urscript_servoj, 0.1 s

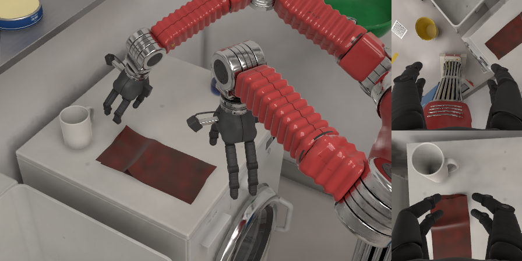R joints -49 132 38 81 -85 64 -17, 631 -485 972, 26 -27 -93, -72 -69 0, 57, tips 18 -36 146, 18 37 146, -18 37 146, -18 -37 146. L joints 126 5 -94 78 -59 95 -17, 467 -60 1143, 0 0 -100, 0 -100 0, 126, tips 18 74 147, 18 -74 147, -18 -74 147, -18 74 147. Torso joints 386. Camera 745 720 1973, -19 -72 -67, -97 24 1
servoj([-0.8624, 2.3029, 0.6665, 1.4175, -1.4772, 1.1120, -0.2997]) # right
rq_move(139) # right
set_thumb([0.018, -0.036, 0.146]) # right
set_index([0.018, 0.037, 0.146]) # right
set_middle([-0.018, 0.037, 0.146]) # right
set_ring([-0.018, -0.037, 0.146]) # right
servoj([2.2026, 0.0875, -1.6421, 1.3595, -1.0341, 1.6635, -0.2911]) # left
rq_move(0) # left
set_thumb([0.018, 0.074, 0.147]) # left
set_index([0.018, -0.074, 0.147]) # left
set_middle([-0.018, -0.074, 0.147]) # left
set_ring([-0.018, 0.074, 0.147]) # left
set_torso([0.386])

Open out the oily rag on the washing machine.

servoj([-0.8653, 2.2945, 0.6762, 1.4270, -1.4694, 1.0958, -0.3659]) # right
rq_move(138) # right
set_thumb([0.019, -0.037, 0.146]) # right
set_index([0.018, 0.036, 0.146]) # right
set_middle([-0.018, 0.036, 0.146]) # right
set_ring([-0.018, -0.036, 0.146]) # right
